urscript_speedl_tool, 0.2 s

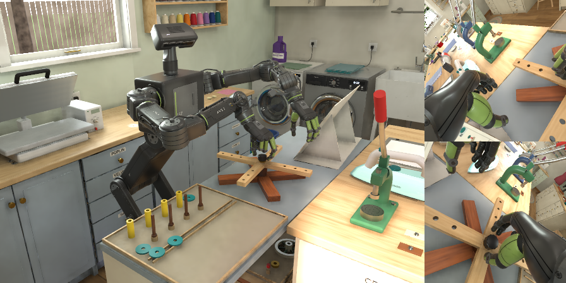R 180 556 1282, 0 100 0, 83 1 -56, 48, tips 15 15 125, 24 78 125, 6 78 126, -10 40 66, -21 39 59. L 341 508 1347, 0 100 0, -57 0 82, 65, tips 15 -7 125, 21 -86 125, 4 -86 126, -12 -87 122, -27 -89 109. Base. Camera 663, -1 36 93, 100 2 0

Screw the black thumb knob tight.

speedl(in_tool([-0.002, 0.000, -0.029, 0.01, 0.00, -0.22]), a=5) # right
rq_move(128) # right
set_thumb([0.000, 0.000, 0.000]) # right
set_index([0.000, 0.000, 0.000]) # right
set_middle([0.000, 0.000, 0.000]) # right
set_ring([0.000, 0.000, 0.000]) # right
set_little([0.000, 0.000, 0.000]) # right
speedl(in_tool([0.000, 0.000, 0.000, 0.00, 0.00, 0.00]), a=5) # left
rq_move(82) # left
set_thumb([0.000, 0.000, 0.000]) # left
set_index([0.000, 0.000, 0.000]) # left
set_middle([0.000, 0.000, 0.000]) # left
set_ring([0.000, 0.000, 0.000]) # left
set_little([0.000, 0.000, 0.000]) # left
set_base([0.000, 0.000, 0.00])
